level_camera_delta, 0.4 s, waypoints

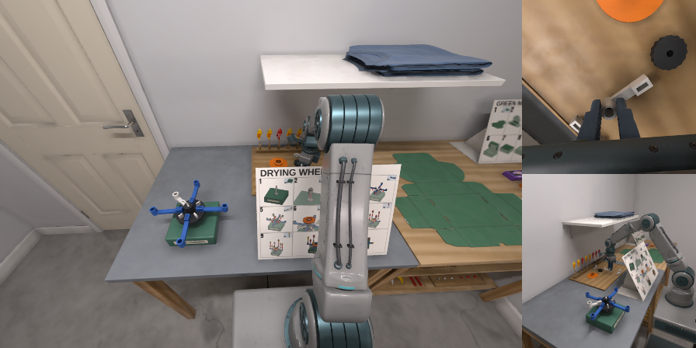R 193 563 602, 0 100 1, 49 -1 87, 18. Base. Camera 616, 0 69 72, 100 0 0

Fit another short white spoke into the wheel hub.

R356482465504520499492 B500500500
